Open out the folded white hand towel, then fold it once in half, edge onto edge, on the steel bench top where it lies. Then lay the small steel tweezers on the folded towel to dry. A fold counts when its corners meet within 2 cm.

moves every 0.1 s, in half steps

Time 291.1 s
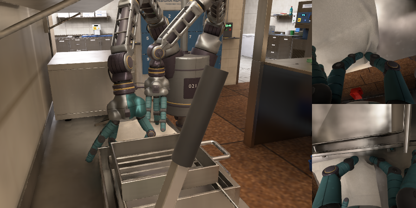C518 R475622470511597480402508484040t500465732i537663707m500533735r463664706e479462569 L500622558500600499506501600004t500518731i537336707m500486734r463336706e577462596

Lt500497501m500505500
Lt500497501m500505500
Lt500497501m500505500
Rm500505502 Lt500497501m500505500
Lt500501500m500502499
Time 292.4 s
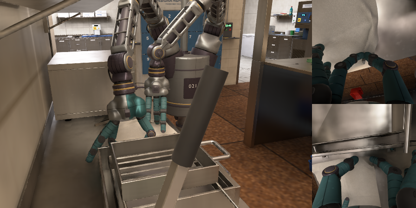C518 R475622470511597480402508484040t500465732i537663707m500533734r463664706e479462569 L500622558500600499506501600000t500512731i537357722m500491734r463358723e577462596

L504492498i500511506r500511506
L503480496i500511506r500511506
L503470494i500511506r500511506
L501466496i500509505r500509505
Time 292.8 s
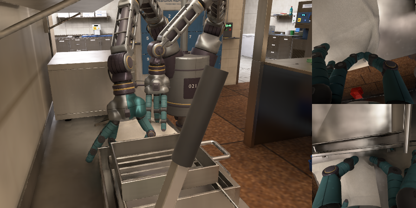C518 R475622470511597481402508484040t500465732i537663707m500533734r463664706e479462569 L500619557500600499506501600000t500513731i537370729m500491734r463371730e578460596

L501468496i500508504m500528486r500506503
L501470494
L502480498
hold
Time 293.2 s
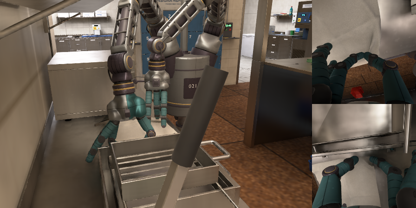C518 R475622470511597480402508484040t500465732i537663707m500533734r463664706e479462569 L500614556500600499506501600000t500512731i537376732m500491734r463376732e579457597

hold
L500496502t500486494i500505502m500524488r500505502
Lt500492496i500512505m500516492r500511504
Lt500498498i500512505m500507496r500512505
Lt500501500i500503501m500502499r500503501
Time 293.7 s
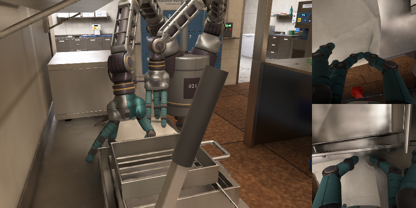C518 R475622470511597480402508484040t500465732i537663707m500533734r463664706e479462569 L500614556500600499506501600000t500514731i537385736m500491734r463385736e579458597

L500496502i500486494m500501499r500487494
Lt500500499i500478490r500478490
Lt500500499i500478490r500478490
Li500485492r500484492
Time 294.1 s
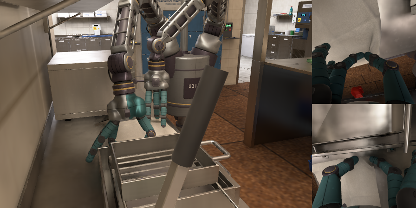C518 R475622470511597480402508484040t500465732i537663707m500533734r463664706e479462569 L500614556500600499506501600000t500515731i537367728m500490734r463366728e579457597

Li500490494r500491495
L503496506t500501500i500493495m500500499r500493496
L501498510500498500500t500509501i500487492m500491501r500488492
L500498512500496500500t500517501i500483488m500481501r500481486
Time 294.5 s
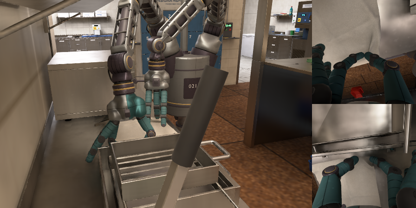C518 R475622470511597480402508484040t500465732i537663707m500533735r463664706e479462569 L500614557500600499506501600001t500517731i537354720m500488734r463354721e579457598

L500498512500494500500t500518501i500482486m500480501r500482486
L500498512500494500500t500512500r500488490
L502500514502496500500t500505500m500494500
L502500512502496500500m500499500
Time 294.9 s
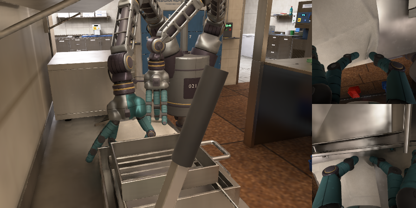C518 R475622470511597480402508484040t500465732i537663707m500533735r463664706e479462569 L500614559500600499502501600037t500534732i537336707m500469735r463337707e578456598

L502498512500496500500
L500498512500496500500
L500498512500496500500t500499500
L501506510500496500500m500501499
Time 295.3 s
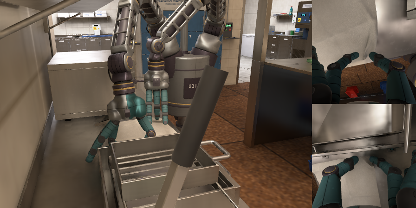C518 R475622470511597480402508484040t500465732i537663707m500533735r463664706e479462569 L500615561500600499499501600037t500534732i537336707m500469735r463336707e577455599

L503522506
L502534504m500501500
L502538502
L500528502
